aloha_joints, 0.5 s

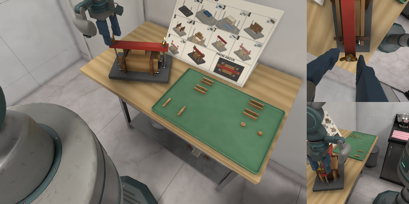R joints -18 45 104 0 31 -71, 550 170 965, 0 0 -100, -100 2 0, 50. Torso joints 334. Camera 47 -293 1412, 53 29 -80, 43 -90 -5
[-0.315, 0.794, 1.809, 0.002, 0.535, -1.242, 0.55, 0.334]

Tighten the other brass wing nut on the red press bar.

[-0.302, 0.795, 1.805, 0.001, 0.540, -1.555, 0.41, 0.334]
